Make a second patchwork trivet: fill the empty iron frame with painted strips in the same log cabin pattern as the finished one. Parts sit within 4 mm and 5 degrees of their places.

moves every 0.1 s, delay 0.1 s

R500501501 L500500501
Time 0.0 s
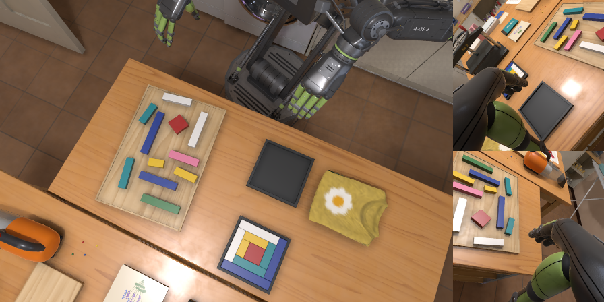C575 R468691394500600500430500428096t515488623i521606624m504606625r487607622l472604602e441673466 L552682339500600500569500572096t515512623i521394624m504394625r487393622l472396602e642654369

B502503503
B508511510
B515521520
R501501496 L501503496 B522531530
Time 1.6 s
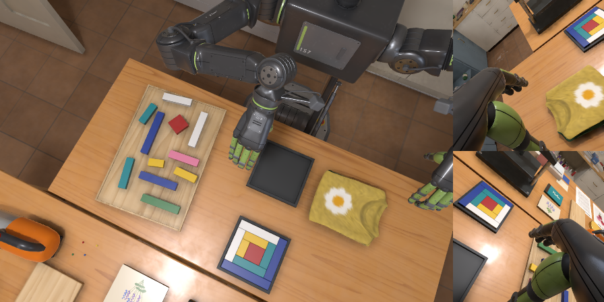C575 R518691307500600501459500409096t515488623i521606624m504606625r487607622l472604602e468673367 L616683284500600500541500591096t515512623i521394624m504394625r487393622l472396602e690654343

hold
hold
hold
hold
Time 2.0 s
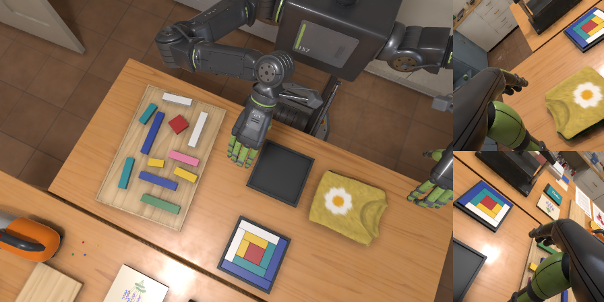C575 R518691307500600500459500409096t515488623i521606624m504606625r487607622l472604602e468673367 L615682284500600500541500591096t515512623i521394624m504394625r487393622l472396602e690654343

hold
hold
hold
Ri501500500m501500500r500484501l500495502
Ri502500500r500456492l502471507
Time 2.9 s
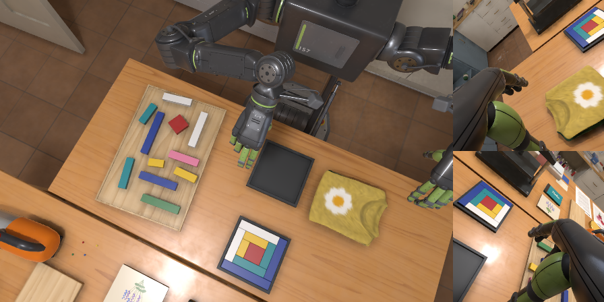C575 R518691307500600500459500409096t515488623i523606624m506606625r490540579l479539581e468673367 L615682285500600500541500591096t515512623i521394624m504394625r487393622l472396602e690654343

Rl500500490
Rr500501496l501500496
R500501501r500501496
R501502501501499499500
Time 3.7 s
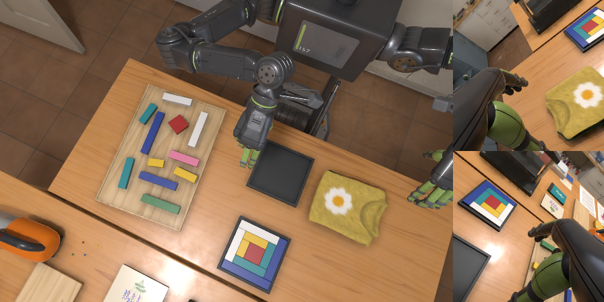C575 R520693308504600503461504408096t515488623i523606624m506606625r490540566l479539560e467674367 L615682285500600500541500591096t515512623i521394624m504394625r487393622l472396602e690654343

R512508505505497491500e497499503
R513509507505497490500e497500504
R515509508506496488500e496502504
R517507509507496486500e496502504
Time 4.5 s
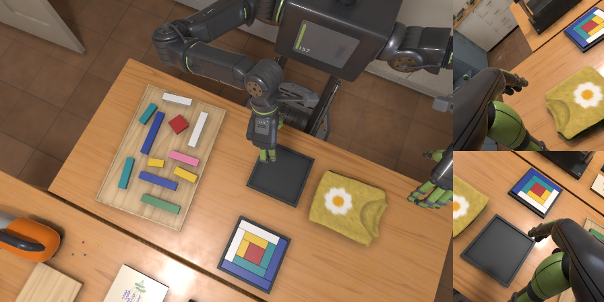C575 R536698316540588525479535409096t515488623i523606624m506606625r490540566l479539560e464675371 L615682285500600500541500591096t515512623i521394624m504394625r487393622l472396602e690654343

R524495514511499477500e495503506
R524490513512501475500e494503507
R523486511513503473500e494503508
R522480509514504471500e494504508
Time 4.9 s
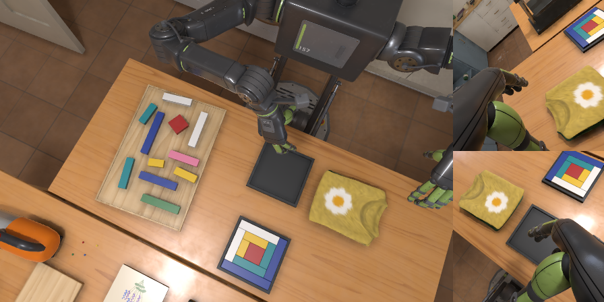C575 R548694322567564538495555417096t515488623i523606624m506606625r490540566l479539560e462676374 L615682285500600500541500591096t515512623i521394624m504394625r487393622l472396602e690654343

R518474506515506470500e494504509
R514469501516508469500e493504509
R509466496517510468500e493504509
R503463489518512467500e493504510
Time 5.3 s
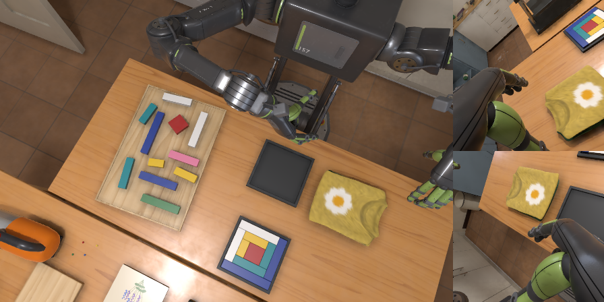C575 R556680324590518540516571432096t515488623i523606624m506606625r490540566l479539560e459677377 L615682285500600500541500591096t515512623i521394624m504394625r487393622l472396602e690653343

R495462483519514467500e494505510
R486461477521516467500e493505511
R477464470522518467500e493504512
R468470464523520467500e494504511
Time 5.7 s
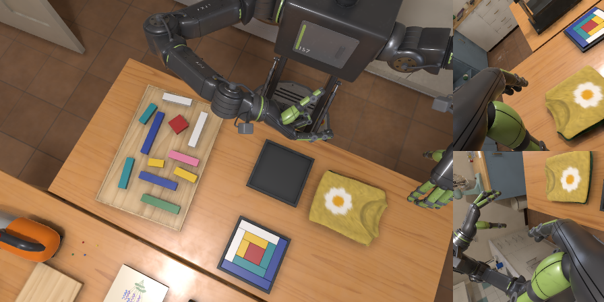C575 R551658312589457510543576450096t515488623i523606624m506606625r490540566l479539560e456679382 L615682285500600500541500591096t515512623i521394624m504394625r487393622l472396602e690654343

R460478460525521467500e494506511
R451485457527521468500e494505511
R443496456528522468500e494505512
R438508458529523469500e494504513
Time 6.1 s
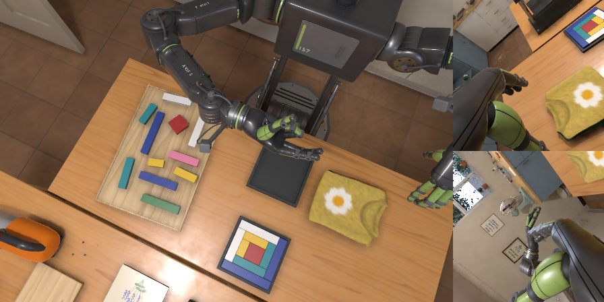C575 R530650291555426461564567463096t515488623i523606624m506606625r490540566l479539560e454681386 L615682285500600500541500591096t515512623i521394624m504394625r487393622l472396602e690654343

R434520461530523470500e494504513
R433532467531522470500
R434544474532522471500
R436554482533522471500
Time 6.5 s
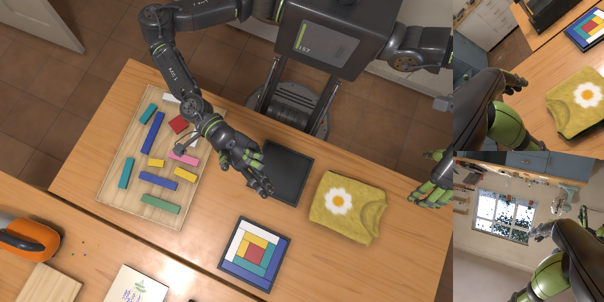C575 R503661275510438422577554467096t515488623i523606624m506606625r490540566l479539560e451683392 L615682285500600500541500591096t515512623i521394624m504394625r487393622l472396602e690654343

R441559492534521472500e496501512
R447565502534519473500
R446570510536520473500e496503513
R440560515533523477500
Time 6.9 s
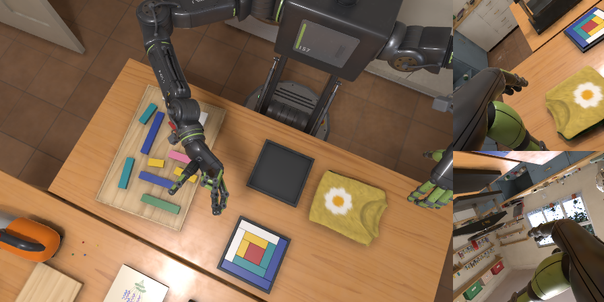C575 R472694272463497407586536465096t515488623i523606624m506606625r490540566l479539560e450684397 L615682285500600500541500591096t515512623i521394624m504394625r487393622l472396602e690653343

R438545518530523484500e499502505
R441533522527521488500
R449527528526518489500
R458522532524515488500e499499501
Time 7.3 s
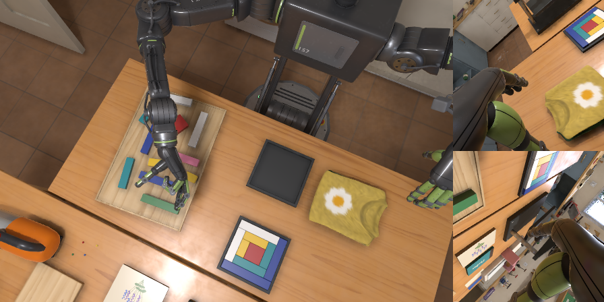C575 R448710280442538428581536454096t515488623i523606624m506606625r490540566l479539560e449684399 L615682285500600500541500591096t515512623i521394624m504394625r487393622l472396602e690654343

R467521535523512486500
R475519537522510485500
R483515537521508485500e501502500
R489508536518506485500
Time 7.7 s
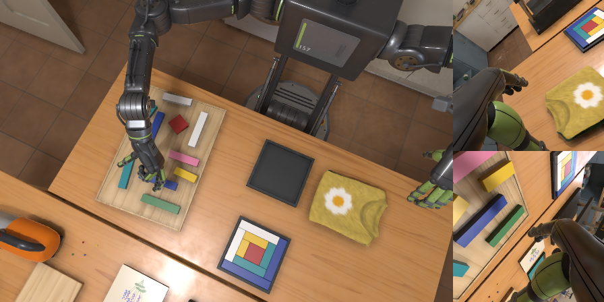C575 R434721299446573460581535453096t515488623i523606624m506606625r490540566l479539560e449684400 L615682285500600500541500591096t515512623i521394624m504394625r487393622l472396602e690654343

R494506536517504484500
R497501533515502484500
R500501531514501485500
R502498529512500486500
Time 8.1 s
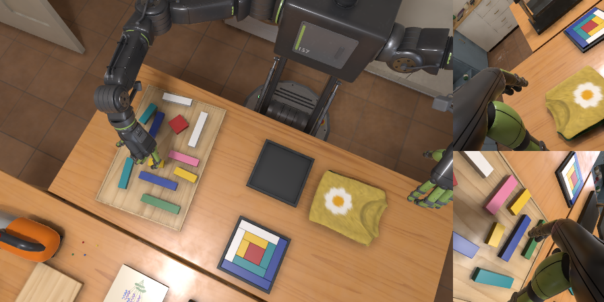C575 R433723314464591481587525457096t515488623i523606624m506606625r490540566l479539560e449684400 L615682285500600500541500591096t515512623i521394624m504394625r487393622l472396602e690654343

R504495527510499486500
R504494524508498487500
R504494522507498488500
R504494520506498490500
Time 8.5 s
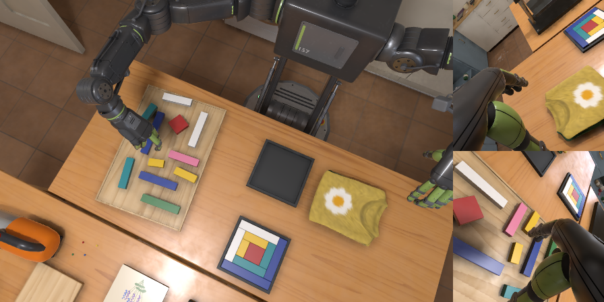C575 R435721324481598491591514462096t515488623i523606624m506606625r490540566l479539560e449684401 L615682285500600500541500591096t515512623i521394624m504394625r487393622l472396602e690654343

R503494517505498491500
R503494515504498492500
R503495512503498493500
R502496510503498494500
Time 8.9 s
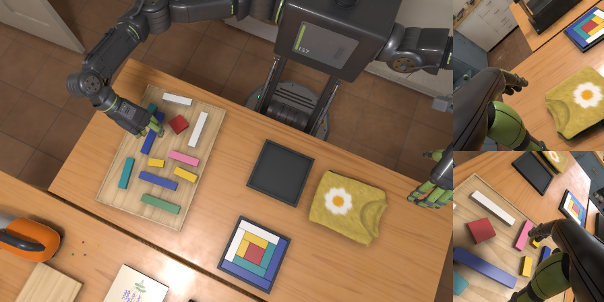C575 R437718332494600497594504465096t515488623i523606624m506606625r490540566l479539560e448684402 L615682285500600500541500591096t515512623i521394624m504394625r487393622l472396602e690654343

R502497508502498496500
R501499505501499498500
hold
hold
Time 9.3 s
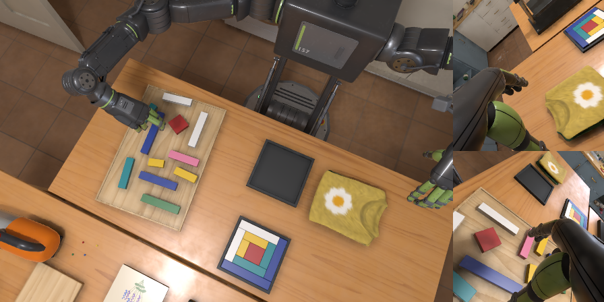C575 R437717335500600500595500467096t515488623i523606624m506606625r490540566l479539560e448684401 L615682285500600500541500591096t515512623i521394624m504394625r487393622l472396602e690654343

hold
hold
R500505501t500504501i500494501m500495500
R500511501t500510501i500488501m500489500
R500516501t500508501i500493501m500488500
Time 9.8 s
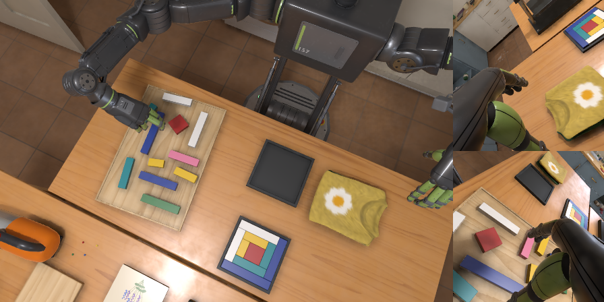C575 R437719335500600500595500467092t515493624i523598625m506601625r490540566l479539560e448685402 L615682285500600500541500591096t515512623i521394624m504394625r487393622l472396602e690654343

R500518501t500511500i501491500m500488500
R499522501t500512500i501489500m500489500
R499524501t500506501i500498500m500498500l500500499
R499524500t501520500i499491500m500491499r500500497l500500498
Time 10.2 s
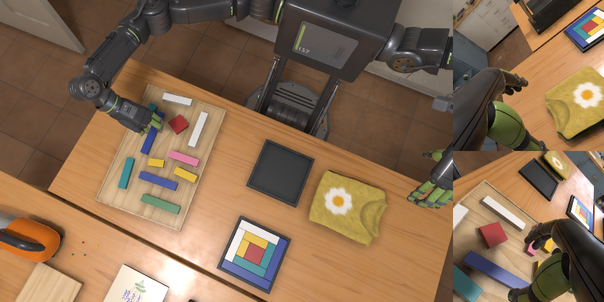C575 R437728335500600500595500467067t515505625i524588626m506588625r490540566l479539560e448689403 L615682285500600500541500591096t515512623i521394624m504394625r487393622l472396602e690654343

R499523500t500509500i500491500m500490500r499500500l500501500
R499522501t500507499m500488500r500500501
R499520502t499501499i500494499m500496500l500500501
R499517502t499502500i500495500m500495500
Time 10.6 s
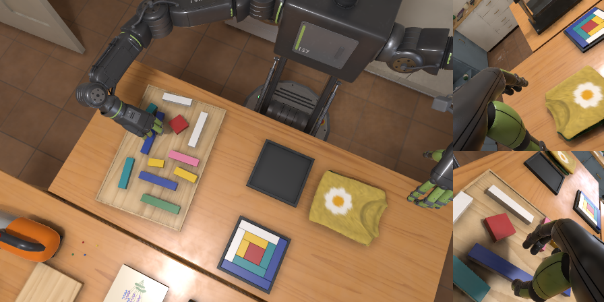C575 R436738335500600500595500467046t515516624i524579625m506577625r490540566l479539560e448693403 L615682285500600500541500591096t515512623i521394624m504394625r487393622l472396602e690654343

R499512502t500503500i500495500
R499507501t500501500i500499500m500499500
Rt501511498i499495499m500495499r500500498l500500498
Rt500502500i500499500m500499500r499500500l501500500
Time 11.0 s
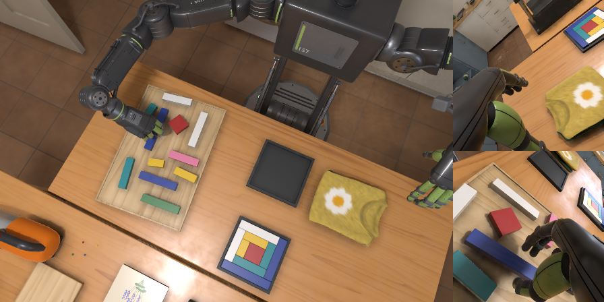C575 R436741335500600500595500467038t515520624i523574625m506573625r490540566l479539559e448694404 L615682285500600500541500591096t515512623i521394624m504394625r487393622l472396602e690654343

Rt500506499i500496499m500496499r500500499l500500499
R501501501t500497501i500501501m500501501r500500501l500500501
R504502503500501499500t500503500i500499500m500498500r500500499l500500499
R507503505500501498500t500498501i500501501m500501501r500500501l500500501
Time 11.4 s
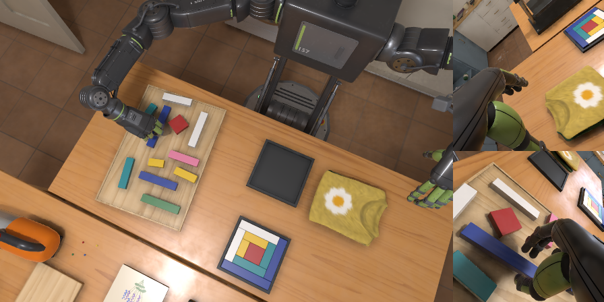C575 R437741336500600500594500467034t515523624i523572625m506571625r490540566l479539559e448694405 L615682285500600500541500591096t515512623i521394624m504394625r487393622l472396602e690654343

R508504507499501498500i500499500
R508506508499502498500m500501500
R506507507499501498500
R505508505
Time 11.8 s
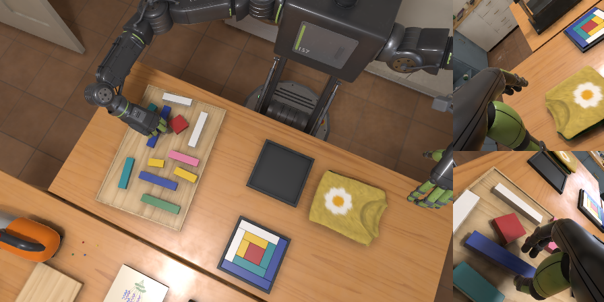C575 R440744339503600499594497465034t515522625i523572625m506572625r490540566l478539560e447696410 L615682285500600500541500591096t515512623i521394624m504394625r487393622l472396602e690654343

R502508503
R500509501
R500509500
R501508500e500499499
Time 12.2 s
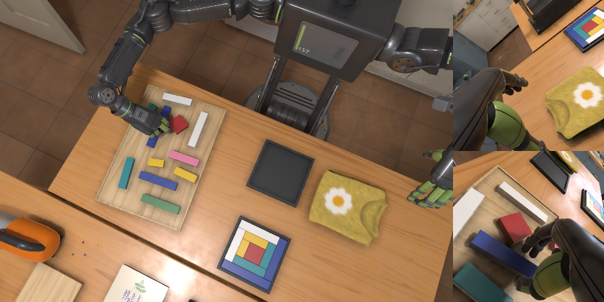C575 R440748339503600499594496465034t515522625i523572625m506572625r490540566l478539560e447697410 L615682285500600500541500591096t515512623i521394624m504394625r487393622l472396602e690654343

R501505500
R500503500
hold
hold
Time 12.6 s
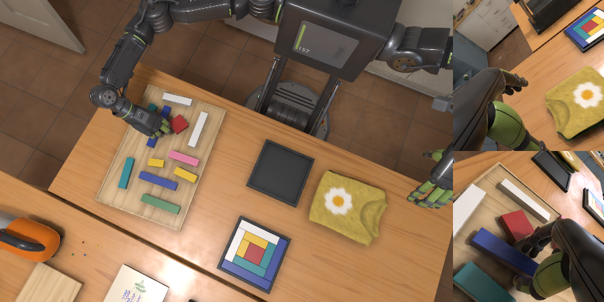C575 R440749339503600499594496465034t515522625i523572625m506572625r490540566l478539560e447696410 L615682285500600500541500591096t515512623i521394624m504394625r487393622l472396602e690654343

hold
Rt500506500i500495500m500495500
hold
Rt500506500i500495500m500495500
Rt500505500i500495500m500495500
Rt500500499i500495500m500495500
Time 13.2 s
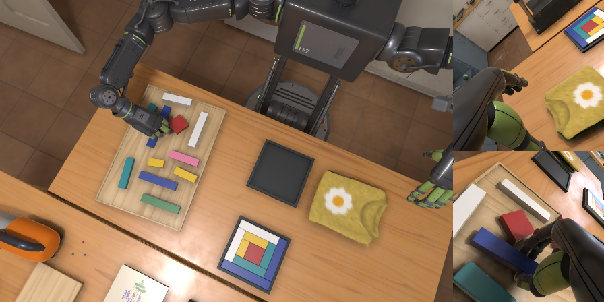C575 R440749339503600499594496465024t515528625i523566626m506567625r490540566l478539560e447696410 L615682285500600500541500591096t515512623i521394624m504394625r487393622l472396602e690654343

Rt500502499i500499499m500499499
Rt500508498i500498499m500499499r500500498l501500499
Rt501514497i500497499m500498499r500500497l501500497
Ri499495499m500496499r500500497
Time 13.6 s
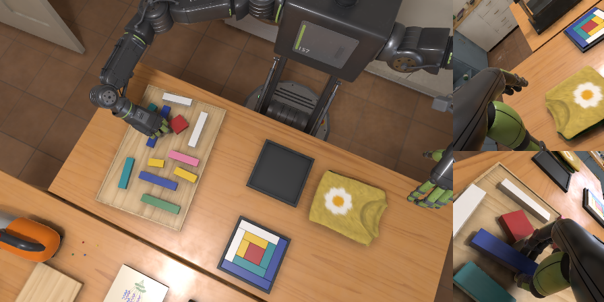C575 R440749339503600499594496465022t515528624i524565625m506566625r490540565l479539559e447696410 L615682285500600500541500591096t515512623i521394624m504394625r487393622l472396602e690654343

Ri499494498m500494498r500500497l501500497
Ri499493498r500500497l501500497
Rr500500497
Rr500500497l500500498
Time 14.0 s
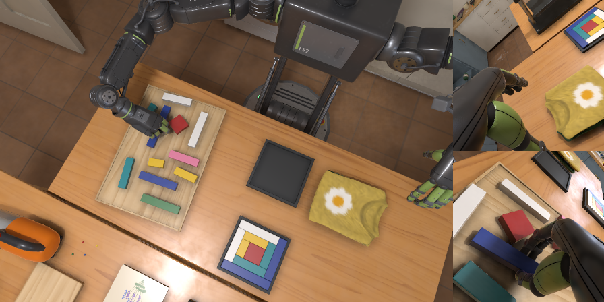C575 R440749339503600499594496465021t515529624i524565625m506566625r490540561l479539555e447696410 L615682285500600500541500591096t515512623i521394624m504394625r487393622l472396602e690654343

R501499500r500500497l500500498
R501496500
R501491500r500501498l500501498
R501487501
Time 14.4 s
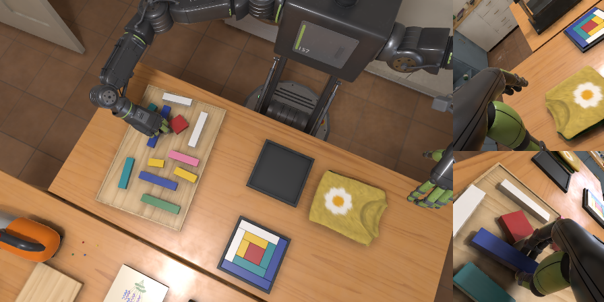C575 R441747339503600499594496466021t515529624i524565625m506566625r491540558l479539553e447696411 L615682285500600500541500591096t515512623i521394624m504394625r487393622l472396602e690654343

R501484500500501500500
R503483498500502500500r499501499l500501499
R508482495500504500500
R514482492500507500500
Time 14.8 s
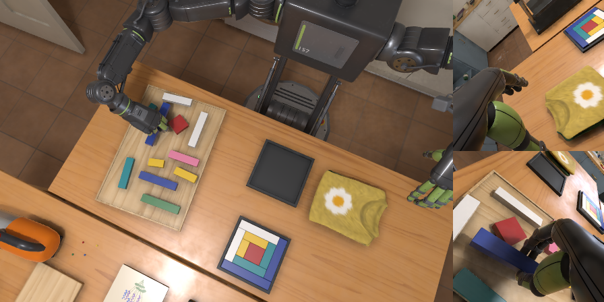C575 R442740339503600498593496463021t515529624i524565625m506566625r490541557l478541551e447694412 L615682285500600500541500591096t515512623i521394624m504394625r487393622l472396602e690654343

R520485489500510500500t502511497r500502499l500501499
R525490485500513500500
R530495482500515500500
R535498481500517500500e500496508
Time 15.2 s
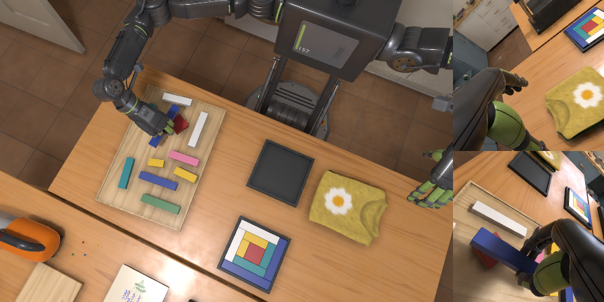C575 R453734332502600498584497446021t516529624i524565625m506565625r490543556l478542550e446693414 L615682285500600500541500591096t515512623i521394624m504394625r487393622l472396602e690654343

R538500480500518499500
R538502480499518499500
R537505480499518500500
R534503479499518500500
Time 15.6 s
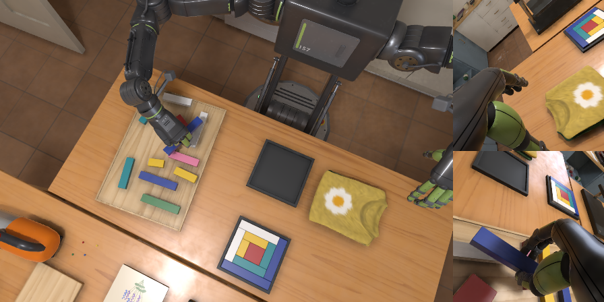C575 R467735324502600498569497428021t516529624i524565625m506565625r490543556l478542550e446692415 L615682285500600500541500591096t515512623i521394624m504394625r487393622l472396602e690653343

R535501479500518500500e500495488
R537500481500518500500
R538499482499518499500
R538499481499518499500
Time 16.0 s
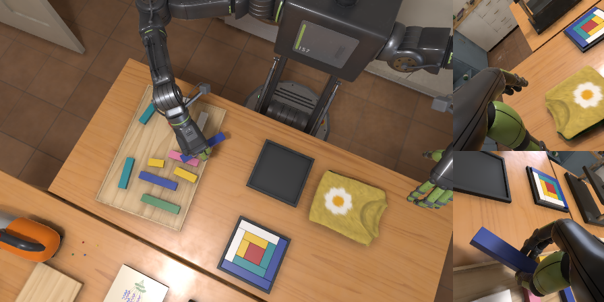C575 R483735315501600497547497412021t516529624i524565625m506565625r490543556l478542550e447690408 L615682285500600500541500591096t515512623i521394624m504394625r487393622l472396602e690654343

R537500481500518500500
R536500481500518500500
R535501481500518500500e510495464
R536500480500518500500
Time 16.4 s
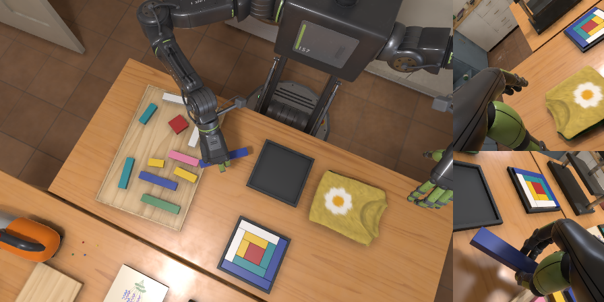C575 R499735307500600497522497403021t516529624i524565625m506565625r490543556l478542550e451689393 L615682285500600500541500591096t515512623i521394624m504394625r487393622l472396602e690654343

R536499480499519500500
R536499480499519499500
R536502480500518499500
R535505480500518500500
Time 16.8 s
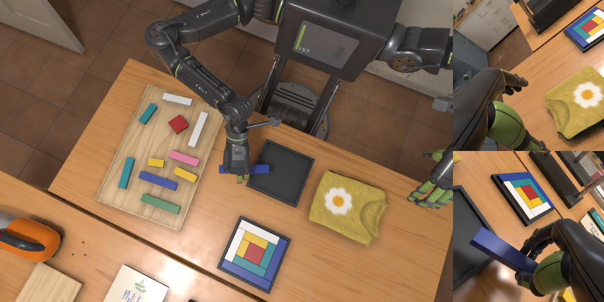C575 R515734298500600496495496400021t516529624i524565625m506565625r490543556l478542550e460688374 L615682285500600500541500591096t515512623i521394624m504394625r487393622l472396602e690654343

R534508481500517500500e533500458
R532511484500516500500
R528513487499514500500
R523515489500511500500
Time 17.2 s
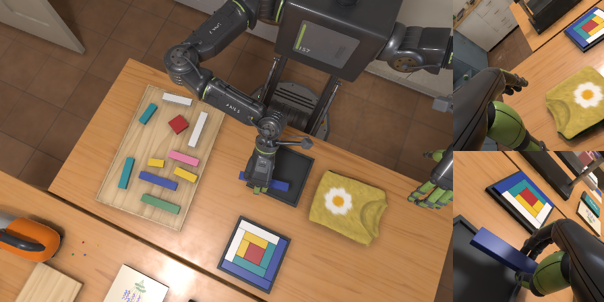C575 R531739290499600496468496405021t516529624i524565625m506565625r490543556l478542550e475690358 L615682284500600500541500591096t515512623i521394624m504394625r487393622l472396602e690654343

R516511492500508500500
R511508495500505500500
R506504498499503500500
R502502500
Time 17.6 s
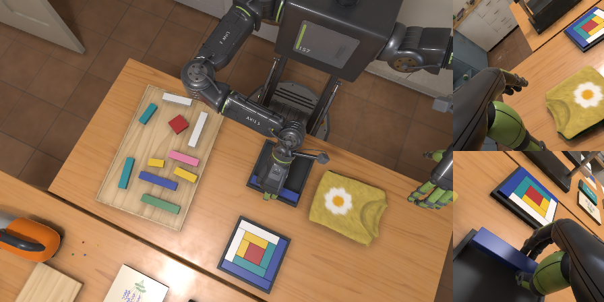C575 R536743287499600497460497408021t516529624i524565625m506565625r490543556l478542550e482692353 L615682285500600500541500591096t515512623i521394624m504394625r487393622l472396602e690654343

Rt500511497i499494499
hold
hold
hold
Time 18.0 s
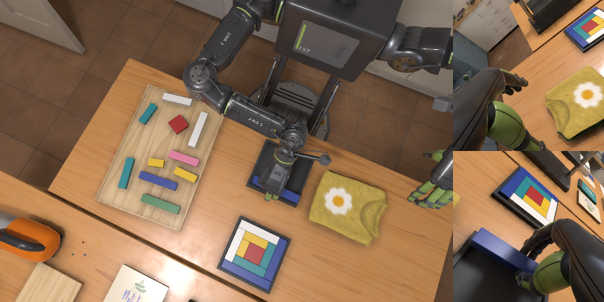C575 R537743287499600496459496409021t515529624i524565626m506565625r490543556l478542550e482693353 L615682285500600500541500591096t515512623i521394624m504394625r487393622l472396602e690654343

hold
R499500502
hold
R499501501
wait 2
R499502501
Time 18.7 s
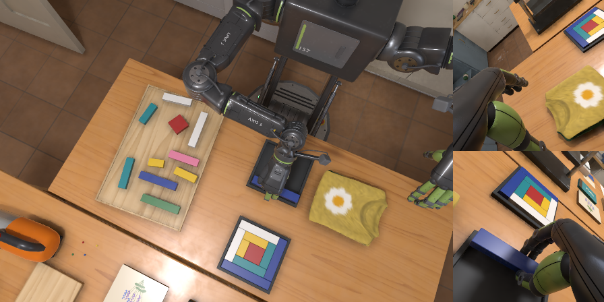C575 R536743287499600496459496409021t515529624i524565626m506565625r490543556l478542550e482693353 L615682285500600500541500591096t515512623i521394624m504394625r487393622l472396602e690654343

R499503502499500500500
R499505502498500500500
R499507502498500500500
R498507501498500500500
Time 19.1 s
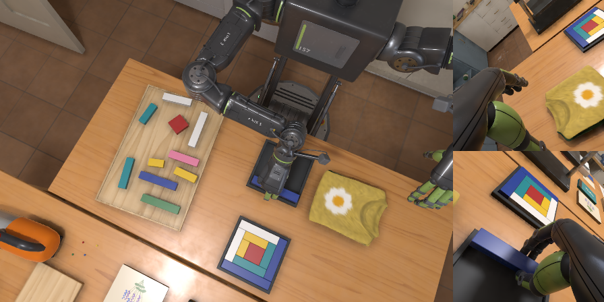C575 R536745287499600494459494409021t515529624i524565626m506565625r490543556l478542550e481694354 L615682285500600500541500591096t515512623i521394624m504394625r487393622l472396602e690654343

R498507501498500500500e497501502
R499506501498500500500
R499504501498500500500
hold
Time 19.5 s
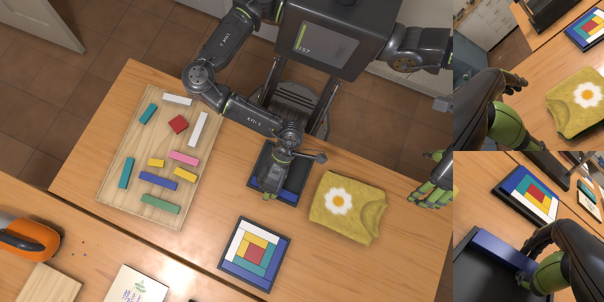C575 R536747287498600492459492409021t515529624i524565626m506565625r490543556l478542550e481695354 L615682285500600500541500591096t515512623i521394624m504394625r487393622l472396602e690654343

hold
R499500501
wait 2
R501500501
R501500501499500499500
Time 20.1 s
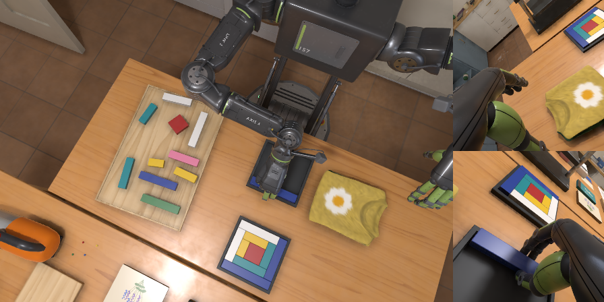C575 R536747287499600491459491409021t515529624i524565626m506565625r490543556l478542550e480695354 L615682285500600500541500591096t515512623i521394624m504394625r487393622l472396602e690654343

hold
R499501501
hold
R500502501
